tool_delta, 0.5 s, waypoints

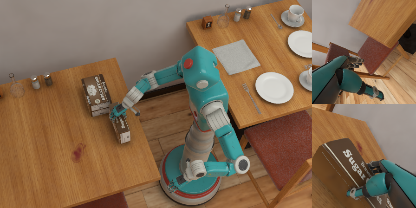R -87 1683 992, -2 100 -1, -91 -2 -41, 49, tips 12 0 83, 13 59 83, 2 59 83, -8 59 81, -19 59 72. L 182 1754 700, 0 100 0, 94 0 33, 63, tips 10 8 81, 14 -69 82, 3 -70 83, -8 -70 80, -19 -69 68. Camera 2547, 4 84 54, 100 -5 0

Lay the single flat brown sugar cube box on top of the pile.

R499499477500500501485t496537494i501476496m501486497r500493499l501496501 L500500500500500500500
